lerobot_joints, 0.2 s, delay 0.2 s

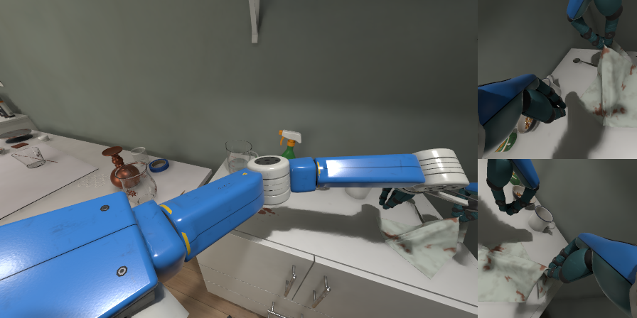R joints 55 54 -24 69 76 -76 -21, 702 -321 227, 0 0 -100, 82 57 0, 0, tips 15 36 125, 20 50 125, 5 48 126. L joints 84 7 -57 63 40 -86 66, 649 -158 216, 0 -1 -100, -100 1 0, 0, tips 14 -41 124, 22 -52 125, 4 -52 125. Torso joints 553. Base. Head 33 35. Camera 128 46 611, 69 45 -57, 55 -84 0
{"right_j1.pos": 55.1, "right_j2.pos": 53.9, "right_j3.pos": -24.2, "right_j4.pos": 69.3, "right_j5.pos": 76.3, "right_j6.pos": -76.2, "right_j7.pos": -20.5, "right_grip.pos": 0, "right_thumb_x.pos": 14.9, "right_thumb_y.pos": 36.4, "right_thumb_z.pos": 125.0, "right_index_x.pos": 20.5, "right_index_y.pos": 49.8, "right_index_z.pos": 125.4, "right_middle_x.pos": 4.6, "right_middle_y.pos": 48.1, "right_middle_z.pos": 125.7, "left_j1.pos": 83.9, "left_j2.pos": 6.5, "left_j3.pos": -56.7, "left_j4.pos": 63.2, "left_j5.pos": 40.1, "left_j6.pos": -85.9, "left_j7.pos": 66.0, "left_grip.pos": 0, "left_thumb_x.pos": 13.8, "left_thumb_y.pos": -41.1, "left_thumb_z.pos": 123.8, "left_index_x.pos": 21.6, "left_index_y.pos": -52.1, "left_index_z.pos": 125.2, "left_middle_x.pos": 4.4, "left_middle_y.pos": -52.0, "left_middle_z.pos": 125.2, "t1.pos": 552.7, "forward.pos": 0.0, "left.pos": 0.0, "turn_left.pos": 0.0, "pan.pos": 33.2, "tilt.pos": 34.6}

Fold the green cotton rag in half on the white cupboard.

{"right_j1.pos": 55.1, "right_j2.pos": 53.9, "right_j3.pos": -24.2, "right_j4.pos": 69.4, "right_j5.pos": 76.3, "right_j6.pos": -76.2, "right_j7.pos": -20.5, "right_grip.pos": 0, "right_thumb_x.pos": 16.9, "right_thumb_y.pos": 53.2, "right_thumb_z.pos": 119.5, "right_index_x.pos": 19.6, "right_index_y.pos": 38.5, "right_index_z.pos": 120.7, "right_middle_x.pos": 5.0, "right_middle_y.pos": 41.9, "right_middle_z.pos": 122.3, "left_j1.pos": 83.2, "left_j2.pos": -2.4, "left_j3.pos": -62.3, "left_j4.pos": 55.1, "left_j5.pos": 37.0, "left_j6.pos": -83.4, "left_j7.pos": 74.5, "left_grip.pos": 29, "left_thumb_x.pos": 14.6, "left_thumb_y.pos": -25.6, "left_thumb_z.pos": 123.9, "left_index_x.pos": 21.1, "left_index_y.pos": -68.1, "left_index_z.pos": 125.8, "left_middle_x.pos": 4.4, "left_middle_y.pos": -68.1, "left_middle_z.pos": 125.2, "t1.pos": 552.8, "forward.pos": 0.0, "left.pos": -0.1, "turn_left.pos": 0.0, "pan.pos": 33.2, "tilt.pos": 34.6}
